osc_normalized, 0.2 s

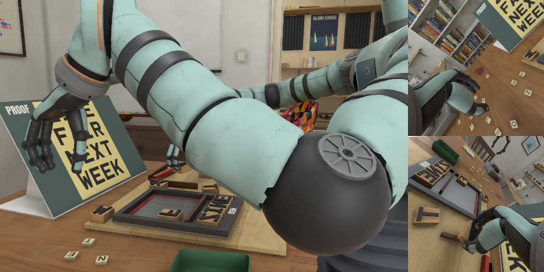R 563 -81 83, 0 -1 -100, 36 93 -1, 39, tips 12 14 104, 18 65 105, 3 66 105. L 569 375 201, 0 0 -100, -100 0 0, 34, tips 12 -16 105, 18 -63 105, 3 -63 105. Base. Camera 261 720 313, 28 -94 -17, -96 -29 0

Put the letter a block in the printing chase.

[-0.040, 0.140, -0.002, -0.012, 0.005, -0.214, 0.39, 0.000, 0.000, 0.000, 0.000, 0.000, 0.000, 0.000, 0.000, 0.000, 0.003, 0.004, -0.001, 0.000, 0.000, 0.000, 0.14, 0.000, 0.000, 0.000, 0.000, 0.000, 0.000, 0.000, 0.000, 0.000, 0.000, 0.000, 0.000]
